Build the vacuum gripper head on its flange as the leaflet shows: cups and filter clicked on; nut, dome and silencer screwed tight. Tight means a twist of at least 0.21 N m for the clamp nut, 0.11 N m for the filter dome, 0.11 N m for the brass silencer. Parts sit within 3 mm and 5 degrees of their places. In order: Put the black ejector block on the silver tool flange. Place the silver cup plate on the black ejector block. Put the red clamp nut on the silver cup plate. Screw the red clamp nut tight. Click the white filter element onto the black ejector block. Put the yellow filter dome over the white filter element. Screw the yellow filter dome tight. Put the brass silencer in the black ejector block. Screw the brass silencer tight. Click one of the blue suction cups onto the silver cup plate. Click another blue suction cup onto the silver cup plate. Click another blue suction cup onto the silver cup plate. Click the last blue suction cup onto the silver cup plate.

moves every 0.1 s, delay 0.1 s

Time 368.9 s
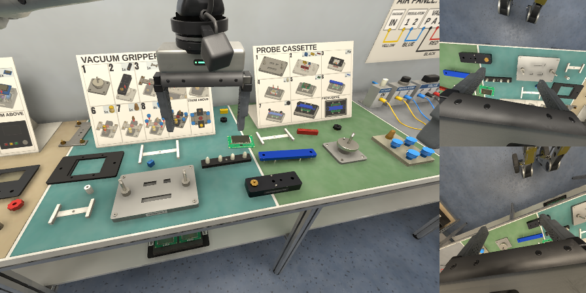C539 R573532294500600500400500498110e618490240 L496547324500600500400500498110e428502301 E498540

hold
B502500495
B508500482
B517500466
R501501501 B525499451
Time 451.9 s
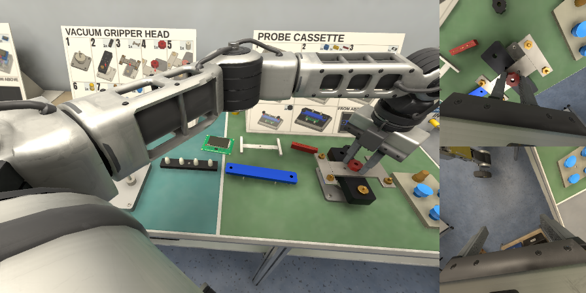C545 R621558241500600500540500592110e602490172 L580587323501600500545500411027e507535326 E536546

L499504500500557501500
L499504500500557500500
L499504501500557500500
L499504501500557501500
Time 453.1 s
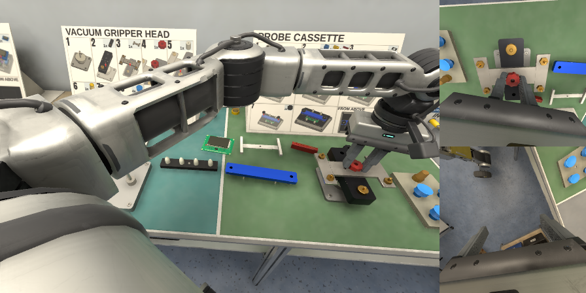C545 R621558241500600500540500592110e602490172 L580587322500600499411500545027e508533326 E536546

L500503501500554500500
L500503501500542501500
L500503501500527500500
L500501501500514500500
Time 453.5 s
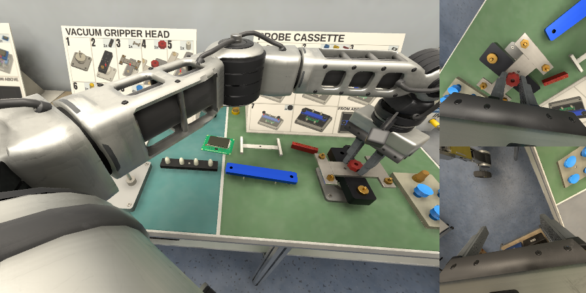C545 R621558241500600500540500592110e602490172 L580587322500600500459500591027e508532326 E536546

L500499501
L500498501
hold
hold
L500499501500492500515
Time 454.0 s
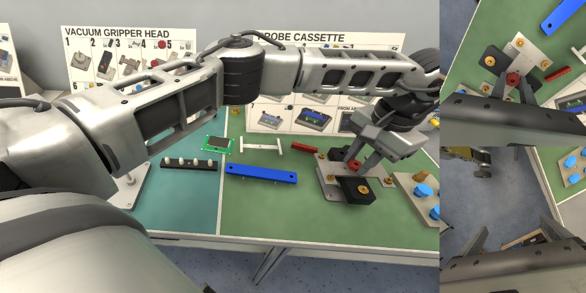C545 R621558241500600500540500592110e602490172 L579587322500600500466500594027e507532326 E536546

L500500501500481500512
L500500500500465500500
L500501500500452500500
L500501500500446500500
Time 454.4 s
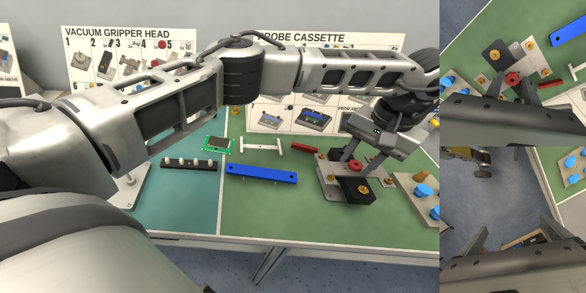C545 R621558241500600500540500592110e602490172 L579587322500600500434500575039e507532326 E536546

L500500500500444500500
L500500499500443501500e502505498
L500500499500444500500
L500501500500444500500
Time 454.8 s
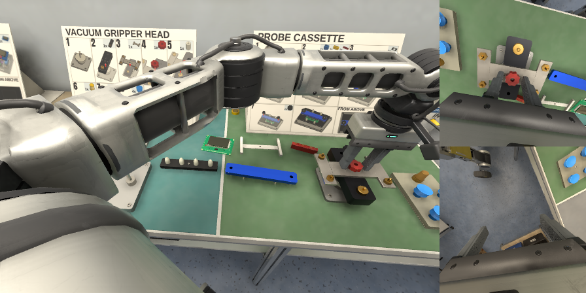C545 R621558241500600500540500592110e602491172 L580587322500600500400500502039e508533326 E536546

L500501501500444500500
L500500500500444500500
L500500499500444500500
L500500500500443500500
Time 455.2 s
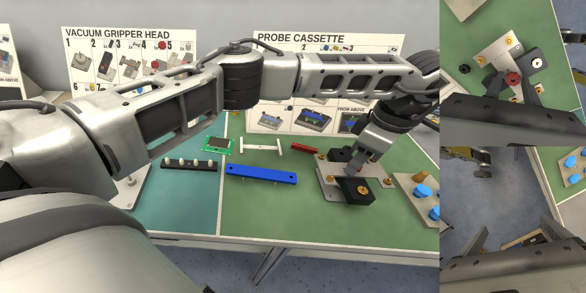C545 R621558241500600500540500592110e602491172 L579587322500600500431500427039e507534326 E536546

L500500500500443500500
L500500500500444500500
L500500500500444500500
L500500500500444500500
